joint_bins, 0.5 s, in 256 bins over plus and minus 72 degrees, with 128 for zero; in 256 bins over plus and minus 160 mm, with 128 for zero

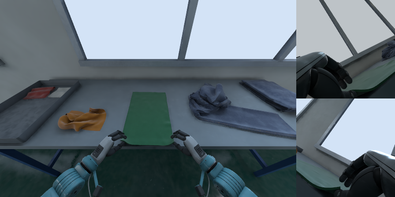R joints -13 36 -18 127 15 -2 19, 421 -129 33, 59 53 -62, 61 22 76, 18, tips 15 31 124, 21 63 125, 4 63 125. L joints -12 35 -19 127 16 -3 17, 419 123 33, 58 -53 -62, -61 22 -76, 16, tips 15 -32 124, 21 -63 125, 4 -62 125. Torso joints 237. Base. Head 0 40. Camera 182 0 500, 77 0 -64, 0 -100 0

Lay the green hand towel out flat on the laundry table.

152 141 120 139 142 90 138 97 128 122 128 128 135 128 128 134 128 151 142 122 139 143 90 139 97 128 134 128 128 122 128 128 122 128 128 128 128 128 128 128
